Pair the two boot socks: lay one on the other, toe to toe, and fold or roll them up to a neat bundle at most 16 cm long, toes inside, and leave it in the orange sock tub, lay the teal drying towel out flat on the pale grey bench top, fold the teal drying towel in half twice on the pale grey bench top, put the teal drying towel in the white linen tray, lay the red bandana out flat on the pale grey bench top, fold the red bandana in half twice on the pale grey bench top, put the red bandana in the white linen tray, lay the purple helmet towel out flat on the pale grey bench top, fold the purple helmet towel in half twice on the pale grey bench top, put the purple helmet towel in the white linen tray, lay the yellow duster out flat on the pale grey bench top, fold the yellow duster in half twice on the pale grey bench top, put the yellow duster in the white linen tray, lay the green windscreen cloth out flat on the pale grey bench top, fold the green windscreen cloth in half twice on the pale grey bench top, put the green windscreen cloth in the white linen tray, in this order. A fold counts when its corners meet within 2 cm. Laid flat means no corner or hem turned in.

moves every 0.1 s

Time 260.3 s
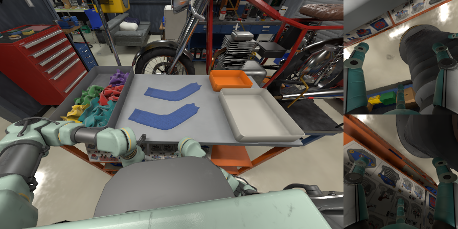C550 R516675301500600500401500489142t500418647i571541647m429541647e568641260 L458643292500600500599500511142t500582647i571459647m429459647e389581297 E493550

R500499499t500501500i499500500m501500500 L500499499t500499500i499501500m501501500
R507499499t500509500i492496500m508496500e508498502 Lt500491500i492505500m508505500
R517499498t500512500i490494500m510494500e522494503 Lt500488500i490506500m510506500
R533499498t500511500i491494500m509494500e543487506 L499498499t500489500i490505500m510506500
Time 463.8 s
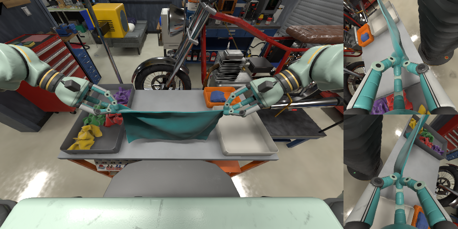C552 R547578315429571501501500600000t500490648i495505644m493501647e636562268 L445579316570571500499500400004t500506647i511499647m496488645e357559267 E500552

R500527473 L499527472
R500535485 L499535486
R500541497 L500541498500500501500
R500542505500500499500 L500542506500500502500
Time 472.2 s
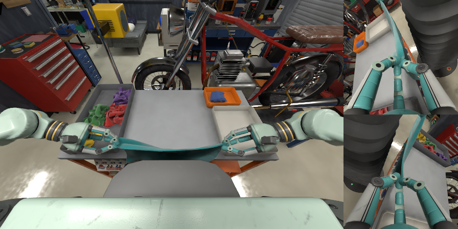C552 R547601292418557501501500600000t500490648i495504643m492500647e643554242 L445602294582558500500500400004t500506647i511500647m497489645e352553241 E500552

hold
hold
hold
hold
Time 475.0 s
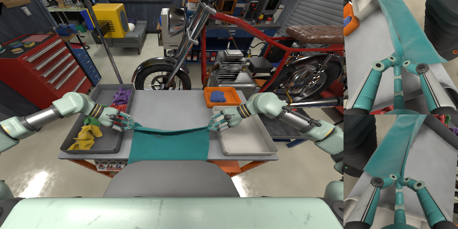C552 R547626327431572500500501600000t500490648i495504643m492500647e630581271 L445626329569572500499500400004t500506647i511500647m496489645e363575272 E500552

R500529530501501490500 L499528530500500509500
R499528531500500490500 L499527531501500510500
R499527531500500490500 L500526532501500510500
R500525532500500490500 L501525534501500511500
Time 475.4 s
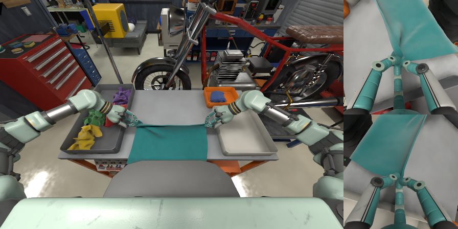C552 R547637339440580500500501600000t500490648i495504643m492500647e623586280 L445637341560580499499500400004t500506647i511500647m496489646e369580282 E500552

R500524532501500489500 L502524534500499512500
R500523533501500487500 L503523534500499512500
R500523533501500487500 L502523534500499513500
R499522534500501487500 L502522534501500513500
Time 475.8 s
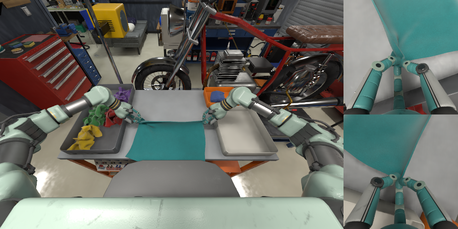C552 R547645350451587500500500600000t500490648i495504643m492500647e615588289 L445646352549587499499500400004t500506647i511500647m496489646e378582292 E500552

R499521535500501487500 L502521534501499513500
R498520535499504487500 L502519535500497513500
R498518536498508487500 L501517536498492513500
R499517537497513487500 L500515537496488513500
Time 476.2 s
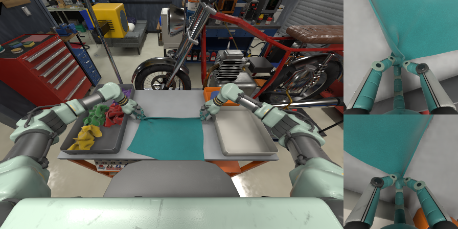C552 R547652360462592500504502600000t500490648i495504643m492500647e604589299 L446652362538593500502499400004t500506647i511500647m497489646e389584301 E500552

R500515538496516487500 L500514538495484513500
R499513539495518487500 L500513539495482513500
R499511539495519488500 L501512538496481513500
R499508532496516489500 L501509532497483511500
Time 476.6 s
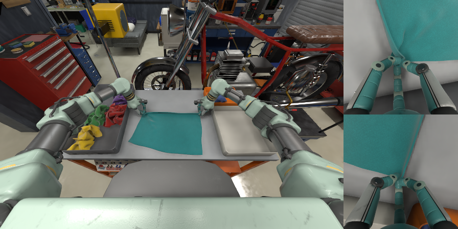C552 R547658375477597500525506597000t500490648i495504643m492498647e589588309 L445657376523597500523494403004t500506647i511500646m497488646e404583311 E500552

R500504524498513492500 L500506524497487508500
R500501513499508495500 L499502513499492505500
R501500505500504497500 L499500505
hold
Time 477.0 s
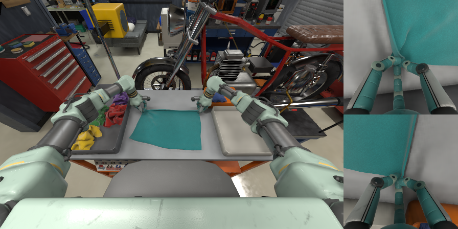C552 R547659380482598500534506594000t500490648i495504643m493498647e580586314 L445658381518598500533494406004t500506647i511500646m497488646e414582316 E500552

hold
hold
Rt500533476i475479470m538483464 Lt500477485i471510480m520521481
Rt500524483i484484481m528488476 Lt500486490i479506487m512517488
Rt500504494i506497497m506500493 Lt500503497i495496496m496508497
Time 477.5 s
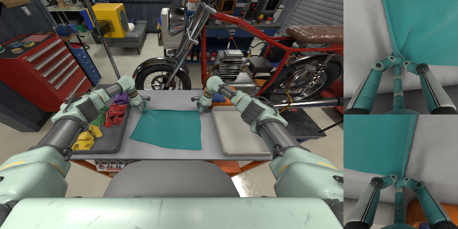C552 R547659380483598500534506594000t500490648i495504643m492498646e579586314 L445659382517598500533494406004t500506647i511500646m497489646e414582316 E500552

Rt500489498i523506503m489510499 Lt500515499i507489500m485501501
Rt500487499i526508505m486512501 Lt500516500i508487501m483499501
Rt500488500i526510506m486513502 Lt500516501i507486502m484498502
Rt500494501i512505503m493508502 Lt500507501i507491501m492498501
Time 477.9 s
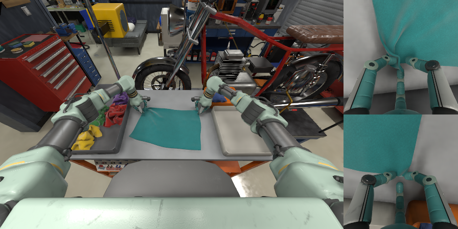C552 R547659380483599500535506594027t500478646i518511646m481509646e580586314 L445659382517599500533494406027t500523646i518490646m481490646e414582316 E500552

Rt500499500i503501500m499503500 Lt500501500i505494500m498499500
Ri498499500m501500500 Lt500498500
Rm501499500 Lm502500500
Rt500501500 Li500500501
Li499501501
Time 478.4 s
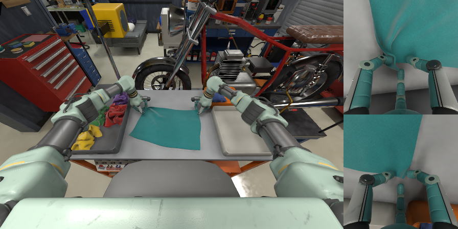C552 R547659380483598500534506594031t500477646i520512647m480512646e580586314 L445659382517599500533495406033t500523647i523484646m480489647e414582316 E500552

Li499502501
Li498502500
Li498502500
Li498502500
Li498502500
Li499502500
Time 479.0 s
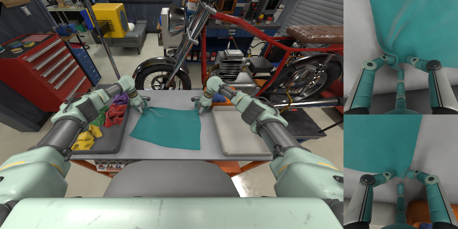C552 R547659380483598500534506594030t500477646i520512647m480511646e580586314 L445659382517599500533495406030t500523647i520487647m480489647e414582316 E500552

Li499502499
R499497497 L500498497
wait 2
R500498498 L500498497
hold
Li500499500
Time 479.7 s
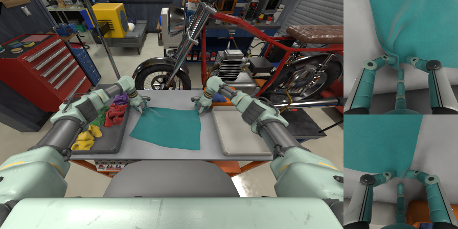C552 R547659380483598500534506594030t500477646i520512647m480511646e580586314 L445659381517599500533495406029t500523647i519489646m480489647e413582315 E500552

hold
R502498499 L498498499
R506497501 L495497501
R511494503 L491494503
R513490504 L487489504
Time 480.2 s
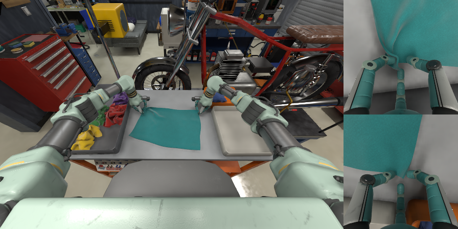C552 R548659380483598500534506594030t500477646i520512647m480511646e580586314 L444659382517599500533494406030t500523647i519489646m480489647e414582316 E500552

R513484503 L487484502i500500501
R511479501 L488478500
R507475499500500499500 L491475498500503501500
R504474497500500497500 L493474497500508503500
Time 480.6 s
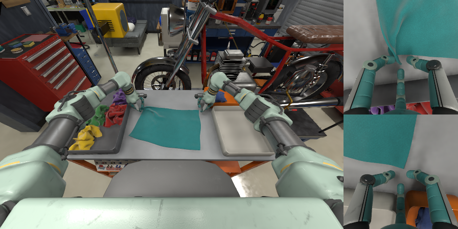C552 R552654382483598500534506594030t500477646i520512647m480511646e582583314 L440654383517599500533495406030t500523647i520488647m480489647e411579315 E500552

R502474496500500496500 L496476496501513505500i500500499
R501475495500500494500 L497477495501518506500
R501477494500500493500 L498478494502520507500
R500477493500500493500 L498478492502522507500
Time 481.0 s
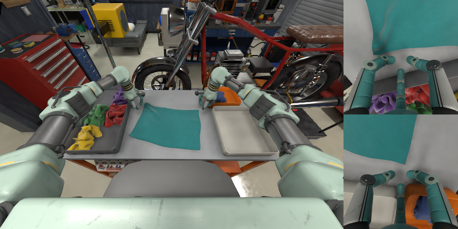C552 R553645381488599500535504594030t500477646i520512647m480511646e585579315 L438646382511599499516497401030t500523647i519489646m480489647e409575316 E500552

R501478491500500493500 L499478491502522507500
R501478490500500493500 L500479490502522507500
R500480490500500493500 L501481490501520507500
R500484491500500494500 L501484492501516505500
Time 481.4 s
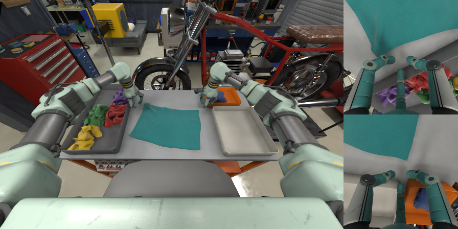C552 R553639379496600501535501594030t500477646i520512647m480511646e587575315 L438639380503600500491500400030t500523647i520488646m480489647e406571316 E500552

R501489493 L500489494501511504500
L500494496
hold
L501498498500501500500
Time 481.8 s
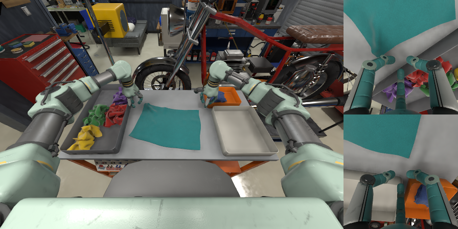C552 R554637377500600500535500594030t500477646i520512647m480511646e588573315 L438637379500600500482500402030t500523647i520488646m480489647e405570316 E500552

hold
hold
L503499501502499500500t500496500i497502500m504502500
L507500504504498500500t500495500e507499503
L512502509508497499500t500495500i497502500m505503500
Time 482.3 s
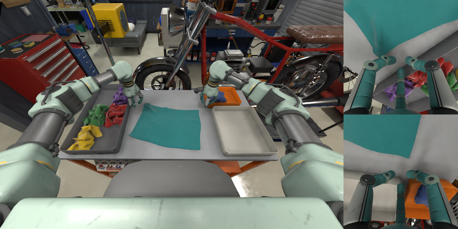C552 R554637377500600500535500594030t500477646i520512647m480511646e588573315 L439637380500600502483502402023t500519647i517490646m483490647e406570316 E500552

L516504513510496499500t500495500i496502500m505503500
L518506515512495499500t500495500i496502500m505503500
L519508515513495499500t500495500i496502500m505503500
L518510515514495499500t500495500i496502500m505503500
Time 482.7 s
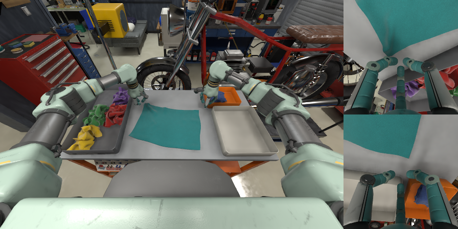C552 R554637377500600500535500594030t500477646i520512647m480511646e588573315 L444639385500599513487513402013t500514647i514492646m488493647e407572316 E500552

L517512515514494498500t500495500i496502500m505503500
L515513515514494498500t500495500i496503500m505503500
L514514515515494498500t500495500i496503500m505503499
L511516515515494499500t500495500i496503500m504502499
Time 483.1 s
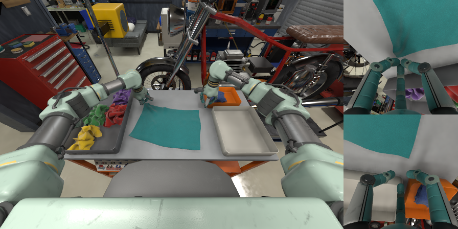C552 R554637377500600500535500594030t500477646i520512647m480511646e588573315 L450645391501595531495531405002t500508647i509495647m493496647e409576316 E500552

L509517515514495499500i496502500
L508519514510496499500t500496499i495503500m503502499
L506521514t500496498i496502498m505503498
L505523512t500489494i488507492m514509492
